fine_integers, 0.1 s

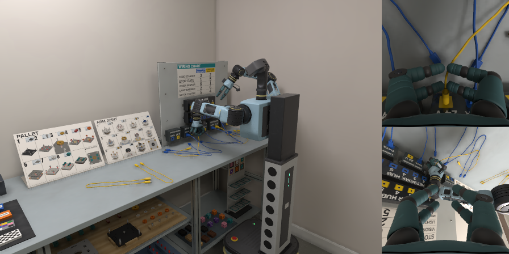R 402 -19 376, 45 37 -81, -64 77 0, 25, tips 19 -20 131, 19 20 131, -19 20 131, -19 -20 131. L 568 51 52, -4 0 -100, 2 100 0, 2, tips 19 10 108, 19 -9 108, -19 -9 108, -19 9 108. Base. Camera -792 1380 626, 71 -66 -25, -68 -73 -2
40238,-1909,37646,-8683,23909,2810,2466,1862,-2039,13104,1857,2047,13088,-1857,2002,13109,-1857,-2015,13094,56802,5067,5156,-347,-31051,-15,224,1858,964,10803,1857,-879,10792,-1857,-923,10808,-1857,949,10840,0,0,0

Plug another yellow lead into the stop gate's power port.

40312,-1899,37619,-8685,23915,2808,2497,1862,-2023,13100,1857,2077,13118,-1857,1996,13114,-1857,-1956,13095,56971,5156,5172,-342,-31053,-12,1753,1858,1686,10917,1857,-1726,10893,-1857,-1784,10940,-1857,1949,10840,-2,1,-1
